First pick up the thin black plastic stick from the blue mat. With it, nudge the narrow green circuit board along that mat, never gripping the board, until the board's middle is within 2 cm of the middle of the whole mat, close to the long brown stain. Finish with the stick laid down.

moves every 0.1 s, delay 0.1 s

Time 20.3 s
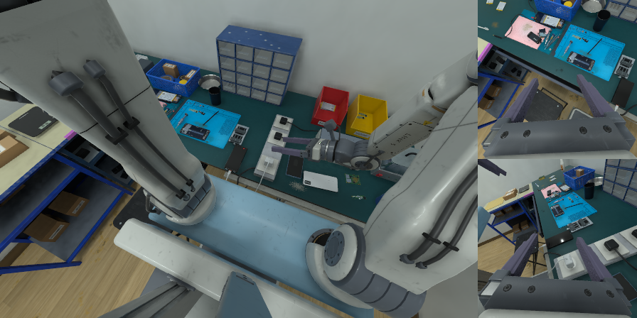C560 R535619334422544545561536570080e579518294 L416596345486581558598504518080e471497278

hold
L504502507500503500500
L510505517499508499491
L519511533499514498500
L528518548498521498491
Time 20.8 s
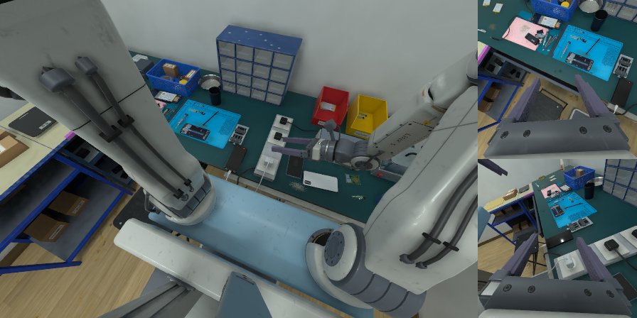C560 R535619334422544545561536570080e579518294 L418598350491581558599503511071e468497280

L535524559498525498500
L538529563498526498491
L539533564498526498500
L538536563499524499491
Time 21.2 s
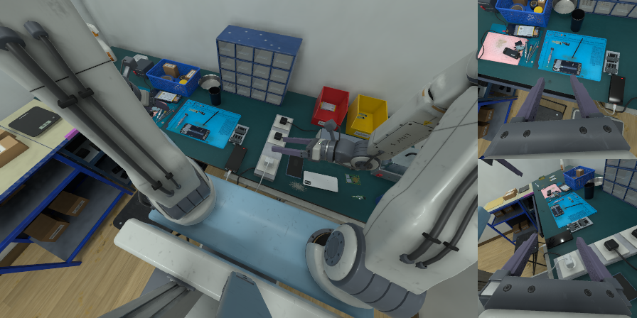C560 R535619334423544545561536570080e579518294 L428605366506583556599501488053e459498290

L537540562499523499500
L535543560500521500491
L534547559500519501500
L532550556501518501491
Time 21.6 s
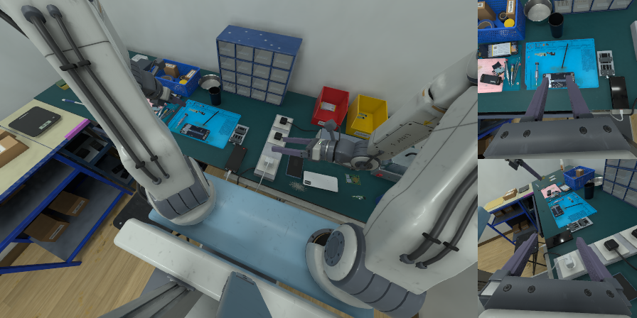C560 R535619334423544545562536570080e579518294 L439617385520583551593500464035e450505310

L530554554501516501500
L528557550501515501500
L526561546501513501500
L523566541501511501500
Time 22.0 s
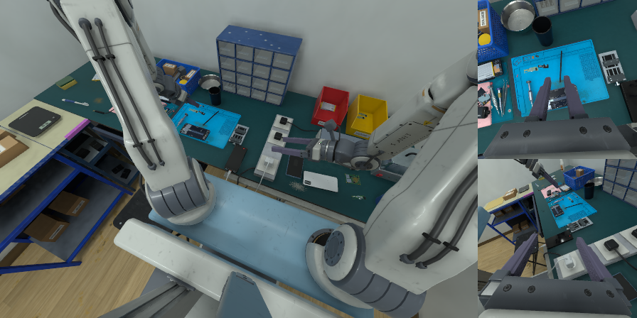C560 R535619334423544545562536570080e579518294 L449634402528584547585501448026e447518331

L518567534500508501500
L513566525499506500500
L509557516498504500500
L505546509
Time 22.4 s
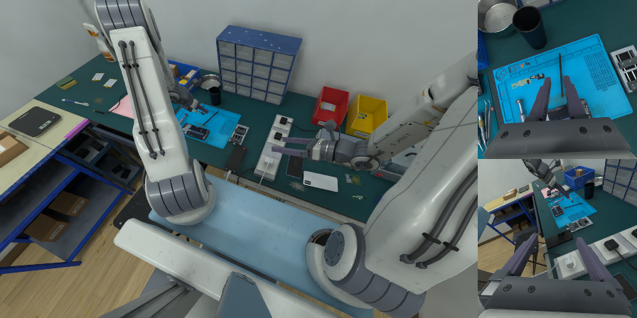C560 R535619334423544545562536570080e579518294 L455655412531584544580501440026e446536347

L502531505499501500500
L500517502
hold
L500502500
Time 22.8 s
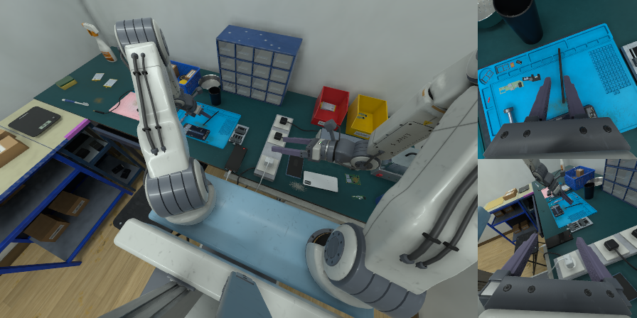C561 R537621333422544545561536570080e581521293 L458667412532585542579500439026e448549351

hold
hold
hold
L500502498
L501503497
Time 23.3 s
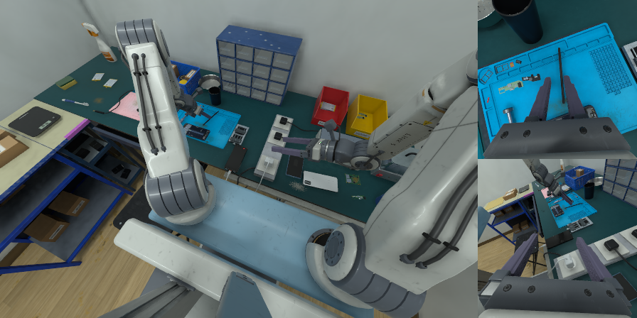C560 R535619334422544545561536570080e579518294 L456665414532585542579500439026e446547352

L501504495
L502504495499499500500
L502505495
L502505495
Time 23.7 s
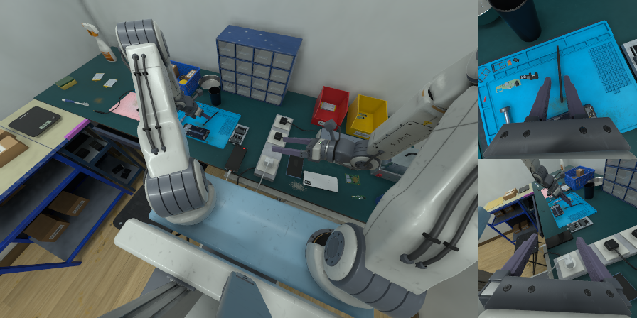C560 R535619334422544545561536570080e579518294 L456666412532585542579500439026e445547353

L501505495
L501505496
L501506497
L500506499
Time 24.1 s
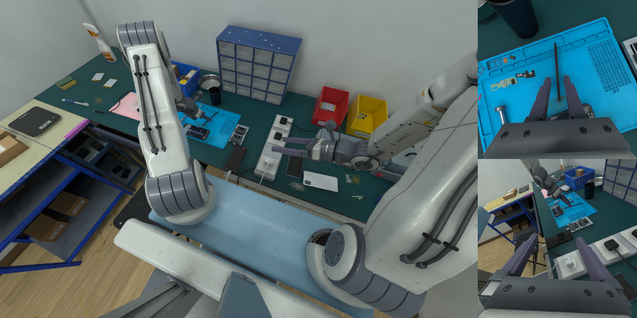C560 R535619334422544545561536570080e579518294 L456668411532585542580500440026e446548353

L500507499
L500507500
L500507500
L500500500
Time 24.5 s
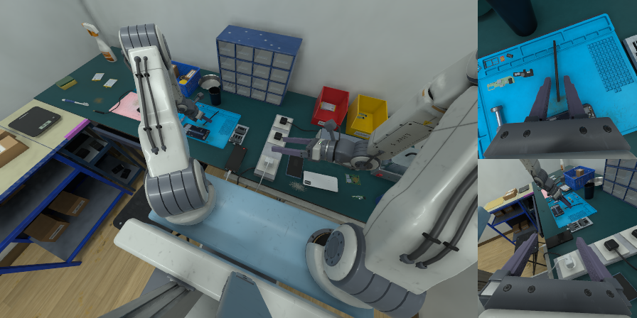C560 R535619334422544545561536570080e579518294 L456670411532585542580500440026e445549354

hold
hold
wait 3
L500500500500500500474
hold
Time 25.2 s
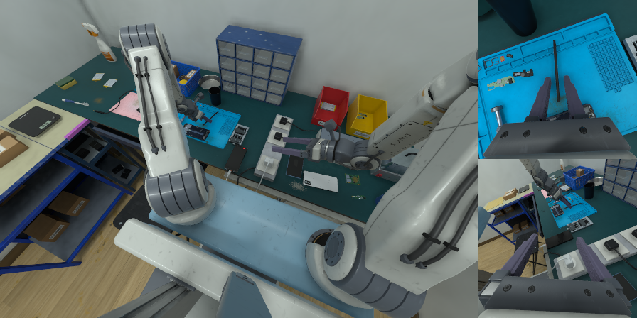C560 R535619334422544545561536570080e579518294 L456670411532585542580500440021e445549354

hold
hold
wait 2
L497490503502504502500
L493480506505508505500
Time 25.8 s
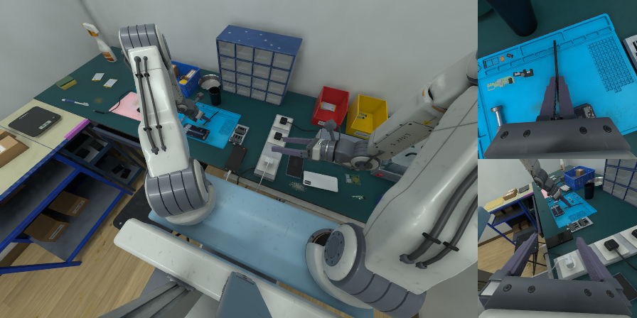C560 R535619334422544545561536570080e579518294 L456669411532585542579500439005e445549353

L486471512508516510500
L480469516511523515500
L475472519512528518500
L473475520512531521500
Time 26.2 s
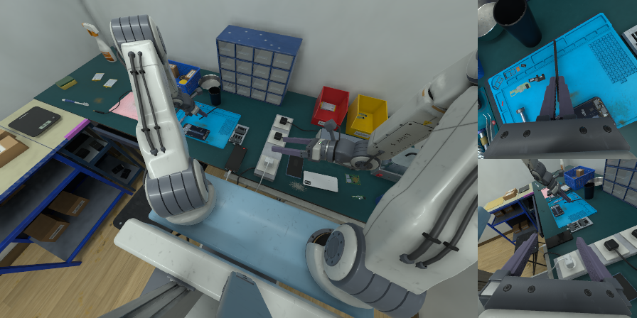C560 R535619334422544545561536570080e579518294 L452661414530585544567514427005e445545351

L472479521511531522500
L471481521511531523500
L471484521510531523500
L471486521510531524500
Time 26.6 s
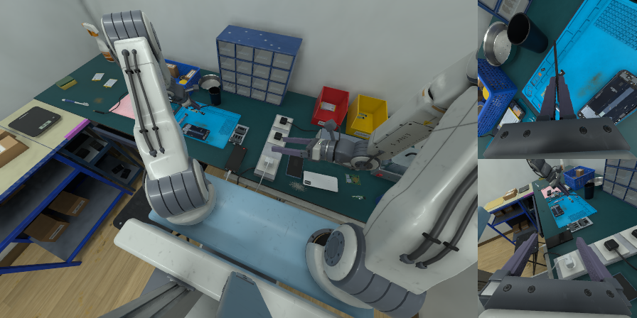C560 R535619334422544545561536570080e579518294 L443655421525586545533536413005e443542350

L471488522509530524500
L470489522508530525500
L470491522507530525500
L470493522506530526500
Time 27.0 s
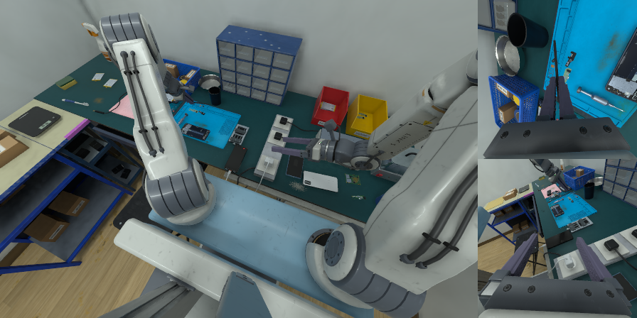C560 R535619334422544545561536570080e579518294 L434651428518587546492548413005e441543349

L471497521505528525500
L473500519505525522500
L478506516503519517500
L484510512502513512500
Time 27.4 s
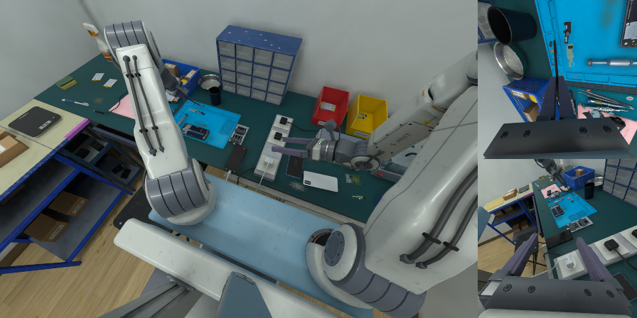C560 R535619334422544545561536570080e579518294 L425650434509588547455546423005e440547351

L491510507
hold
hold
hold
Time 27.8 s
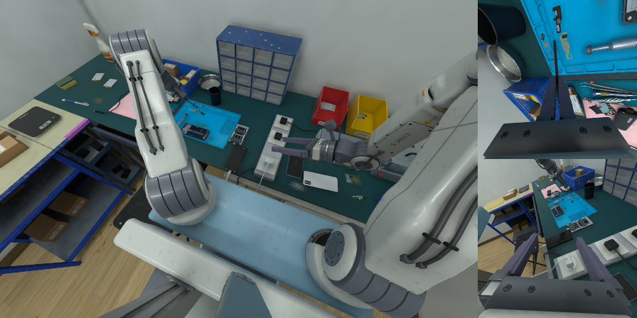C560 R535619334422544545561536570080e579518294 L422653436506588548445543428005e439551352

L500500500
hold
L500500500
L500502500
L500504499
L500506499
L500507499
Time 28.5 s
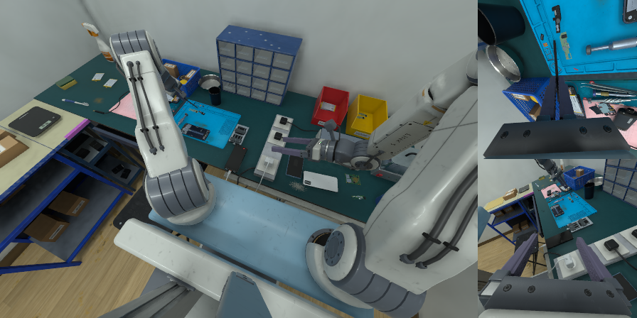C560 R535619334422544545561536570080e579518294 L422653436506588548445543428005e439552352

L500506499
L500504499500499501500
L499502497
L499501495
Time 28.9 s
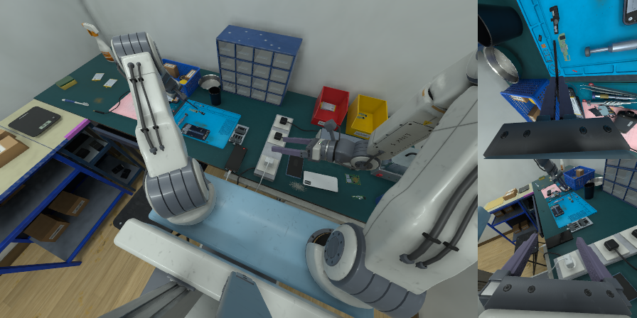C560 R535619334422544545561536570080e579518294 L422656436506588548445543428005e439553353

L497500493500500500500
L495500490499500499500
L494501488
L494501487
